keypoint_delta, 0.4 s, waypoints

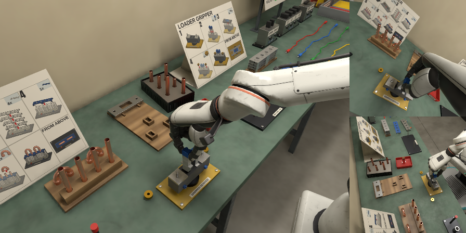R 41 571 504, 1 100 0, -73 1 68, 5, tips 22 49 176, 22 87 178, 10 64 89, -14 61 79, -31 59 72. Base. Camera 724, 1 66 75, 100 -1 0

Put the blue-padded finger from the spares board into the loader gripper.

R499503501497500502503500495t502518494i502484495m500500500r500500499l501500500 B500500500
